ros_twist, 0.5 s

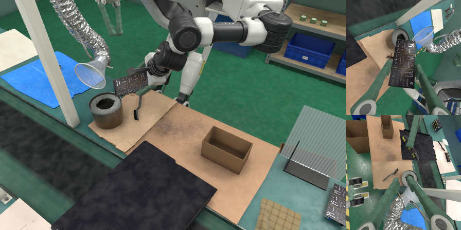R 451 -4 1124, 36 47 -81, 92 -5 38, 22. L 565 195 1037, -13 -65 -75, -57 -57 59, 67. Camera 1142 718 1658, -58 -38 -72, -55 84 0

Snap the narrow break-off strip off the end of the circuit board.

right_twist: {linear: {x: 0.023, y: 0.023, z: -0.026}, angular: {x: -0.14, y: -0.24, z: 0.24}}
right_gripper: {position: 0.022}
left_twist: {linear: {x: -0.178, y: -0.053, z: 0.121}, angular: {x: -0.14, y: 0.40, z: -0.14}}
left_gripper: {position: 0.057}
